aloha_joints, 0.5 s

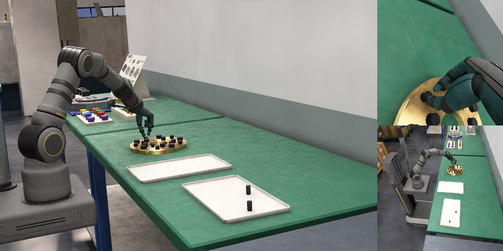R joints -30 29 18 90 -42 32 50, 474 358 42, 1 0 -100, 92 39 0, 5, tips 13 26 105, 13 50 105, 6 37 53. Torso joints 476. Base. Camera -62 -1412 441, 37 91 -20, 92 -38 -5
[-0.522, 0.514, 0.307, 1.579, -0.732, 0.552, 0.879, 0.06, 0.013, 0.026, 0.105, 0.013, 0.050, 0.105, 0.006, 0.037, 0.053, 0.476, 0.000, 0.000, 0.000]

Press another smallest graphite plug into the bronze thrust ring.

[-0.317, 0.417, 0.330, 1.642, -0.600, 0.538, 0.699, 0.15, 0.013, 0.023, 0.105, 0.013, 0.056, 0.105, 0.006, 0.037, 0.061, 0.475, 0.000, 0.000, 0.000]
